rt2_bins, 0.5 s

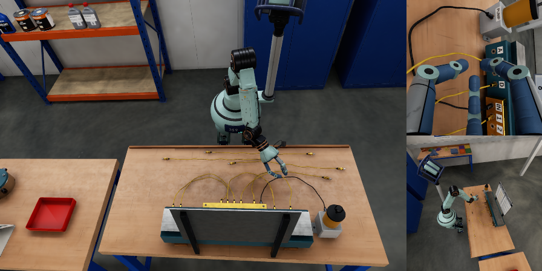R 502 218 124, 63 57 -53, 78 -45 44, 21, tips 0 -18 147, 16 9 147, -16 9 147. Base. Camera 1204 -18 1310, -62 -11 -78, -6 99 -10

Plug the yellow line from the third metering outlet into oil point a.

0 113 214 113 117 139 192 218 128 128 128 128 128 128 128 128 128 128 128 128
